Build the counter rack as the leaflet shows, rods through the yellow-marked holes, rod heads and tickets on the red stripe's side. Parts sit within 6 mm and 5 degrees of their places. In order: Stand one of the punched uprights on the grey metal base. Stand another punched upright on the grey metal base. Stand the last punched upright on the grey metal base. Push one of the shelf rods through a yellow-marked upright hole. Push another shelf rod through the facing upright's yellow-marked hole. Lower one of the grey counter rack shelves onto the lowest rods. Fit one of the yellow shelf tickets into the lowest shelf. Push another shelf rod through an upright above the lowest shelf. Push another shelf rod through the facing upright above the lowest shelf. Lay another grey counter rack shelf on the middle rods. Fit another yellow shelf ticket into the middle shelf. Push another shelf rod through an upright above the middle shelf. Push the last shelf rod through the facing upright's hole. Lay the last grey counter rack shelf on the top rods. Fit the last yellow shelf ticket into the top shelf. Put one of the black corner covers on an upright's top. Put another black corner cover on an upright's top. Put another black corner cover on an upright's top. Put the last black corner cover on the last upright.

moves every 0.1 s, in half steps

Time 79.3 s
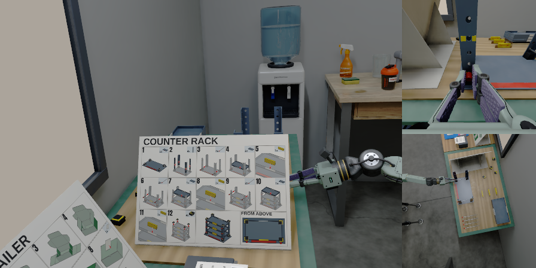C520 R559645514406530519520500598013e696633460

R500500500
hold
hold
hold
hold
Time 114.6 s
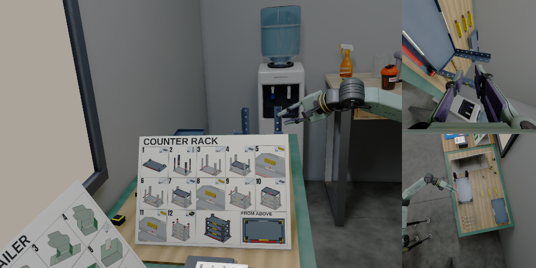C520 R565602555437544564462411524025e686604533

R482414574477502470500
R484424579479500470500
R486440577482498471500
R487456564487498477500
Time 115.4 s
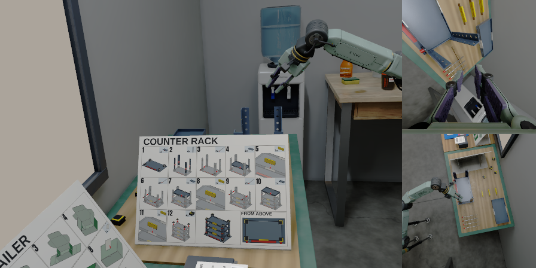C520 R560580580457574551437435542025e668573551

R499500498500500500500
hold
B504502500
B512508500
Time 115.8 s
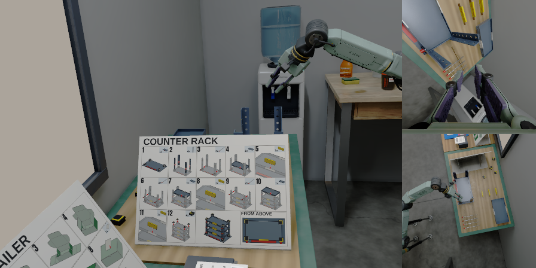C520 R560579580457574551437435542025e667573550

B522516500
B531523500
B539528501
B546533501
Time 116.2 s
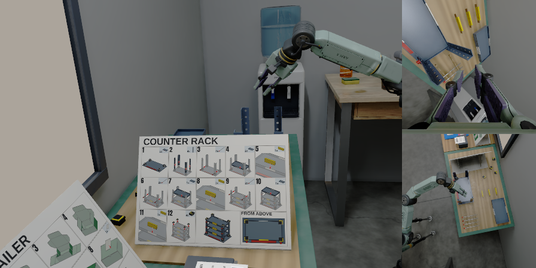C520 R546579573457574551437435542025e654573544

B551536500
B552537500
B551536501
B548534501
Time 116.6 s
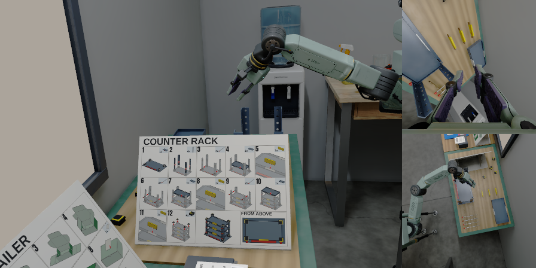C520 R521579561457574551437435541025e628573532

B542530500
B536526500
B527519500
B518513500
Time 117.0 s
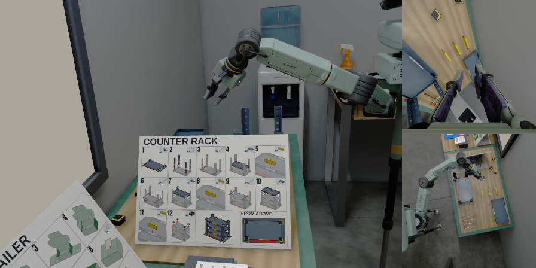C520 R502580553457575551436435541025e610573524

B508505500
hold
hold
hold
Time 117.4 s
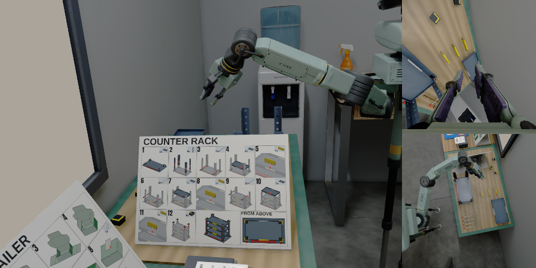C520 R501579552457574551437435542025e608573523

hold
hold
hold
hold
hold
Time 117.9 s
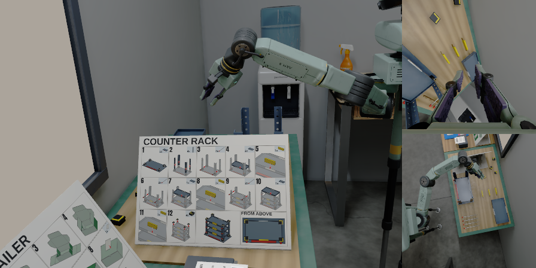C520 R500580552457574551436435541025e608573523

R497542520491492488500
R492584540482482477500
R490608551477478470500
R492612551476476467500e464502529
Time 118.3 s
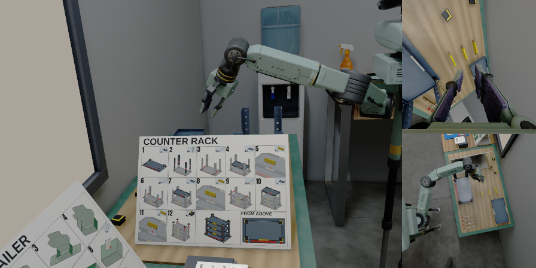C520 R499595559464585538424450540025e606572525

R492612551476476467500e450516537
R493614552477476468500e443514546
R493614552475476469500e439514557
R490612551475476469500
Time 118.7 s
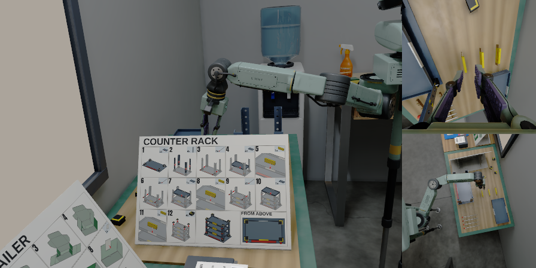C520 R497620570482597516408477531025e594576535

R493602546477480470500
R494586539481484475500
R497552525488488486500
R499528513493492492500
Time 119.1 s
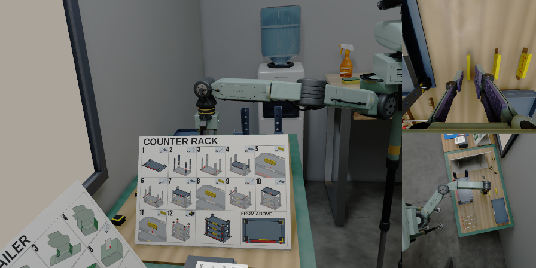C520 R496638579499600501402499520025e582581549

R500510504
hold
hold
hold
hold
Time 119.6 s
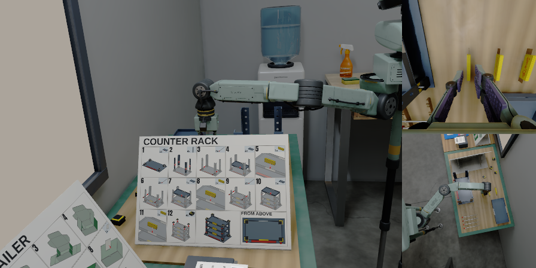C520 R496640579500600500402500519025e581582550

R500516500500500500495
R500532500
R500538500
R500532500
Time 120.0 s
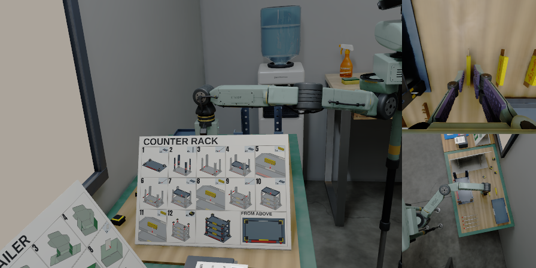C520 R496646579500600500402500519020e581584550

R500524500
R500518500
R500512500
R500508500
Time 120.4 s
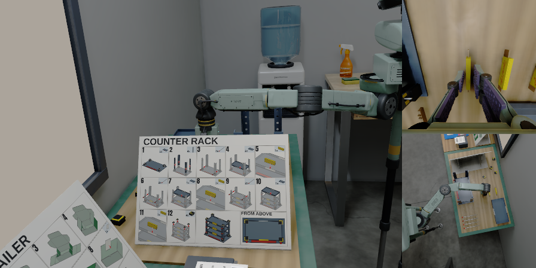C520 R496649579500600500402500519020e581586549

hold
hold
R500500500500500500481
hold
hold
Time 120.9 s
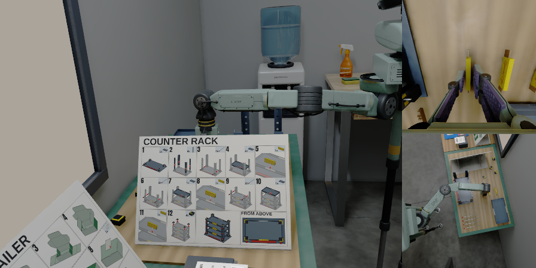C520 R496650579500600500402500519015e581587549

hold
hold
hold
hold
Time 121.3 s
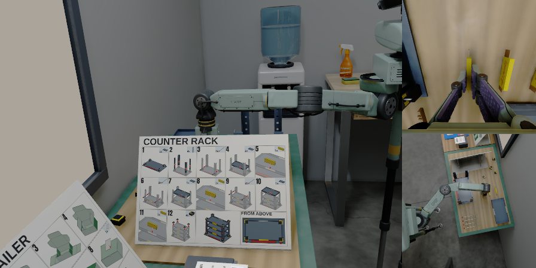C520 R496650579500600500402500519008e581587549

hold
R502474499
R509448494
R529440480
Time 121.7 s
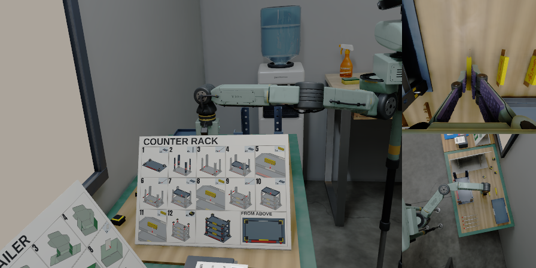C520 R497643578500600500402500519008e582584549

R551446467499498503500
R575452451
R596458438498496501500e583472411
R606462436498496501500e590492408
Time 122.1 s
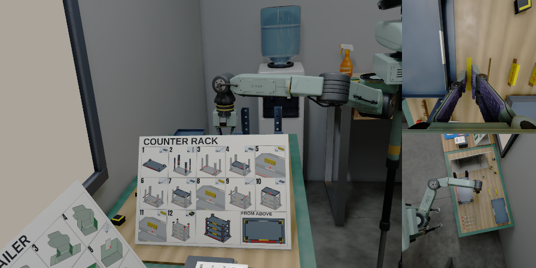C520 R515633567497600498401497517008e596575533

R607464438499496503500e594504413
R609466439501496502500e604498422
R611474443503496503500e611494432
R607494450503500503500
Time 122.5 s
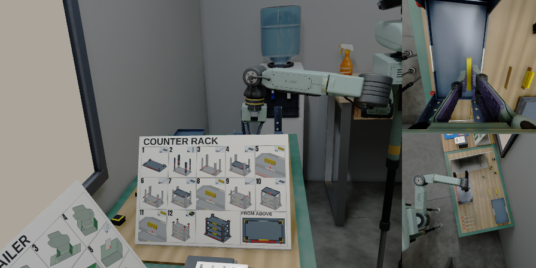C520 R535626556493600498401493514008e619574516

R607518455504502505500
R595534462505506507500
R576540469505508507500
R554532478504506505500
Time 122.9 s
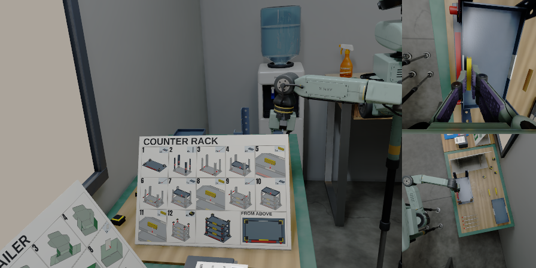C520 R556632548487599501402487518008e644579506

R530518488503504501500
R511506496
hold
hold
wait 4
